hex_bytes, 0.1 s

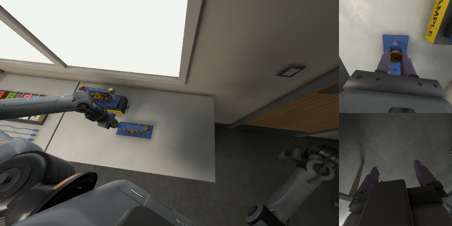R 675 669 -24, 28 95 -17, 78 -33 -53, 94. L -364 723 202, 0 100 0, 27 0 96, 29. Base. Head 28 69. Camera 850, 0 93 36, 100 0 0

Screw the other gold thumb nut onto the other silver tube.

8008008008008008000008067FE807800801A62C24800800800800800
